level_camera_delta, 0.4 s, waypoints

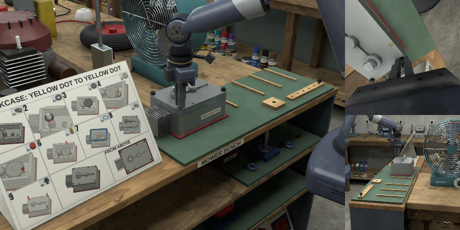R 22 524 1046, 0 100 0, 34 0 -94, 12. Base. Camera 653, 0 48 88, 100 0 0

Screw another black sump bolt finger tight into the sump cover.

R500500500500502500514 B500500500
